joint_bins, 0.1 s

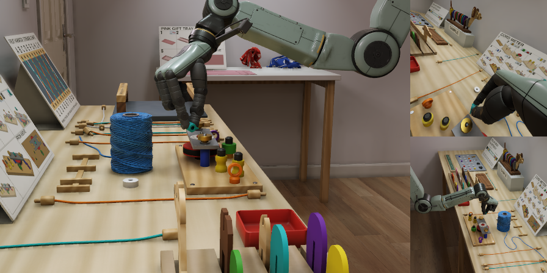R joints -2 18 93 29 -86 -25, 632 147 117, -14 17 -98, 81 59 -1, 0, tips 19 42 149, 23 64 151, 8 54 75, -14 51 68. Torso joints 705. Camera 514 1228 318, 7 -97 -21, -100 -8 1

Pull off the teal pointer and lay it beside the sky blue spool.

121 127 131 115 132 132 0 128 128 128 128 128 128 128 128 128 128 128 128 128
